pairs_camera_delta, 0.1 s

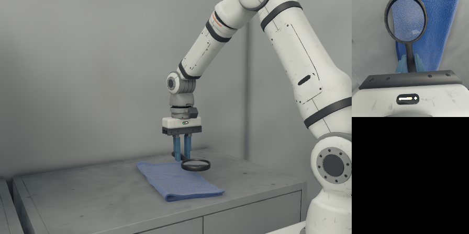R 20 120 1078, 2 99 14, -91 8 -42, 21. Camera 337, -1 -99 -14

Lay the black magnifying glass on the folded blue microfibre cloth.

position x=-26 y=+28 z=+1 rotation rx=-0.3 ry=+0.4 rz=+0.5 grip=-8
